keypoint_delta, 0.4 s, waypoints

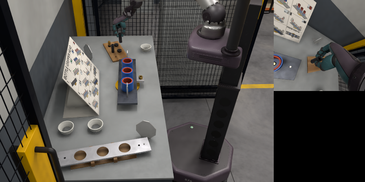R -106 813 1560, 6 100 -1, -98 6 17, 11, tips 16 32 124, 24 59 126, 6 57 125, -10 43 56, -22 42 51. Base. Camera 1033, 0 63 77, 100 0 0

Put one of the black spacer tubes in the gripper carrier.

R532485439491500501512499497t499516495i498489496m499492497r500500500l500500500 B500500500
